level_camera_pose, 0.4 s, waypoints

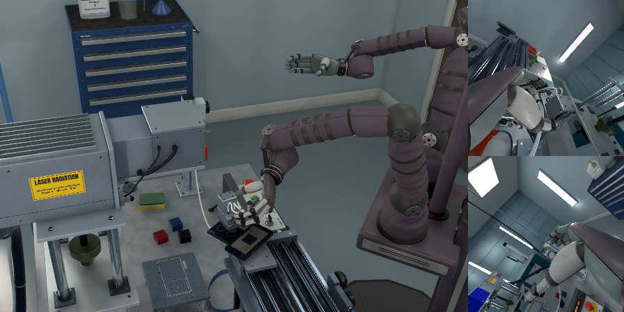R 275 819 1789, -71 -6 -71, -71 -2 71, 114, tips 15 -24 137, 21 109 141, 4 109 141, -13 110 136, -28 111 118. L 26 948 1145, -86 31 -40, -43 -3 90, 54, tips 12 -6 140, 24 -73 141, 6 -77 141, -9 -36 58, -23 -35 52. Camera 2103, 2 56 83, 100 -3 0
R569705697429494429429498571114t500500500i500500500m500500500r500500500l500500500 L507737536414531460457497590054t500500500i500500500m500500500r500500500l500500500

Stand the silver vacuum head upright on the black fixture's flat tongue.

L508742536414531459456496590039t505465494i498516496m499519495
